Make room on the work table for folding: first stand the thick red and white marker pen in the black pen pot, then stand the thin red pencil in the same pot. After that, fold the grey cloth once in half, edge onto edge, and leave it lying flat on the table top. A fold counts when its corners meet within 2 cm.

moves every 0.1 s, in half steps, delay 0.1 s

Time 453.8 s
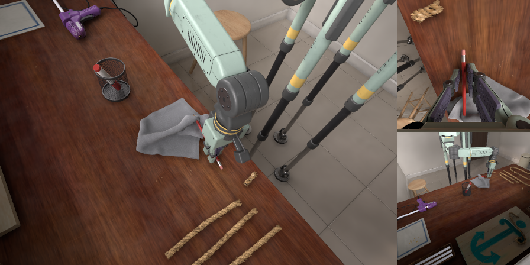C557 R525634320496600507411500455016e495565400

hold
R500494500500500500510
R500488500
R500480500498498498505
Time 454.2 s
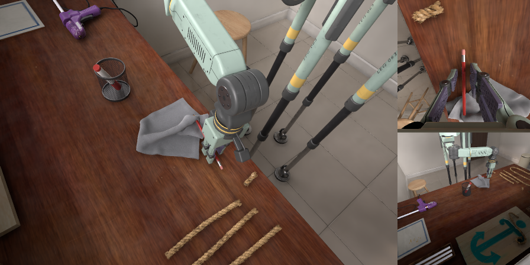C557 R525633320497600506411500455027e495564401

R500472500498496498500
R500468500498490498507
R498470502498484500500
R495474509498476498504
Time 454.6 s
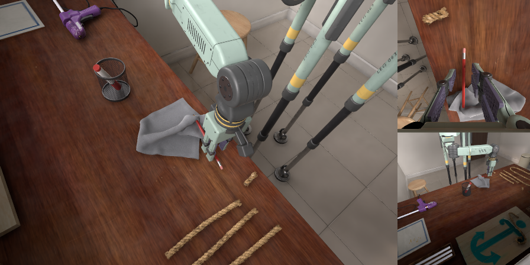C557 R525627320498600505413500450037e495562402

R491474517498470498500
R488478526498468498500
R482480536498468498500
R477482541498468498505
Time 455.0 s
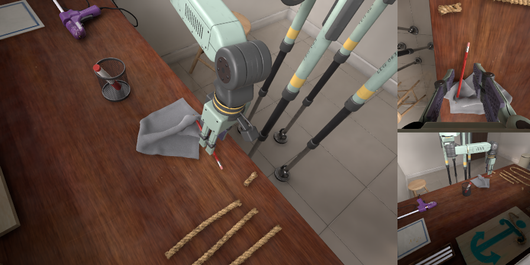C557 R522621325498600503427501432039e492560410

R477484545498468498500
R476486547500468498504
R474488549500466498500
R476492547500468498503
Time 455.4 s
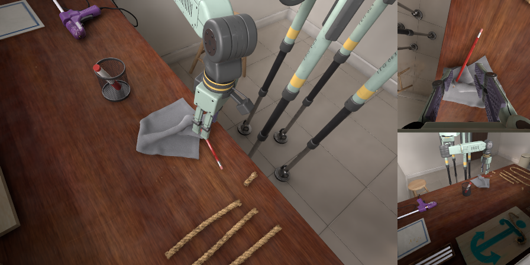C557 R517618335499600501446500416046e489560422

R476494547498468498500
R479496543498466498500
R480500539500466500500
R480502537502466500500
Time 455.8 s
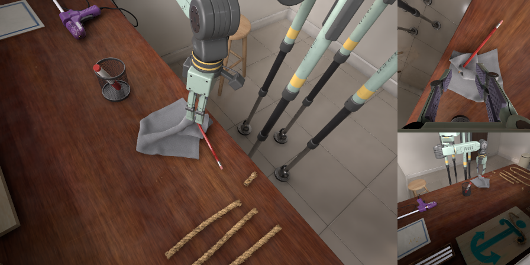C557 R512617344500600500469500405049e488562433

R480500537502466500500e496516538
R480500537500464500503
R482502538500464500500
R482502538502466500504
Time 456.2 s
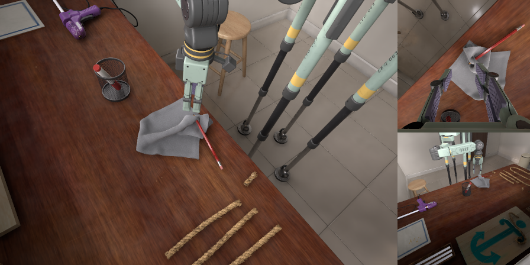C557 R508617353500600500496500400051e488565442

R482502538502464500500
R482506538500464500500
R480506535500466500500
R480506535500466500500
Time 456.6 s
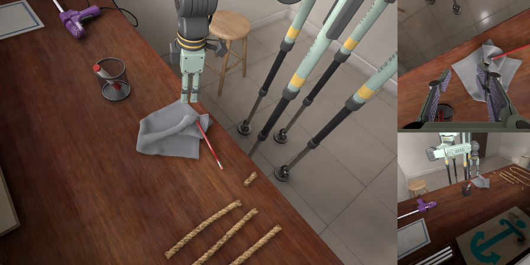C557 R504618361500600500522500402053e488567451

R485508532502468500500
R488508524502476500504
R491506517500484500500
R494504511500490500500
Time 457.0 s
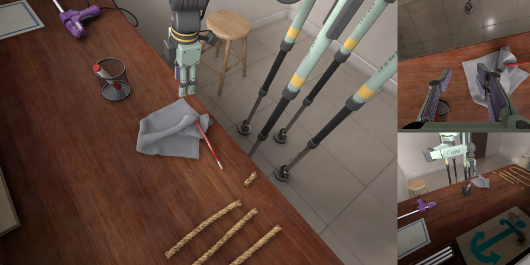C557 R501619367500600500542500409053e489569457

hold
R500500500500500500504
R500500500500500500503
R500500500500500500497
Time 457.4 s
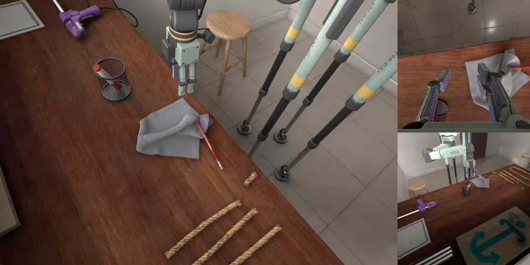C557 R500619368500600500545500411057e490570457

hold
hold
R503500494502500500500
R506500489e497504481
